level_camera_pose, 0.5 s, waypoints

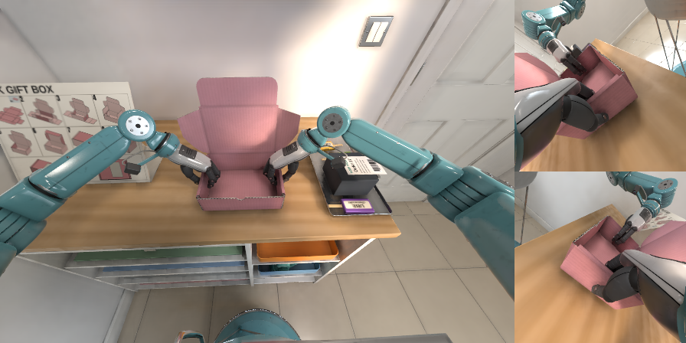R 71 408 332, 0 100 0, -100 0 -1, 4, tips 16 44 123, 21 62 124, 4 63 121. L -161 408 321, 0 100 0, -100 0 -4, 4, tips 16 -44 122, 21 -63 124, 5 -64 123. Base. Camera 452, 0 74 67, 100 0 0
R518602333500600500400500499004t500500500i500500500m500500500 L460602330500600500400500496004t500500500i500500500m500500500 B500500500

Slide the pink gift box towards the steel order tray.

R518602333500600500400500499000t504524488i499487495m500490495 L460602330500600500400500496000t503476488i499514495m500507497 B529438499
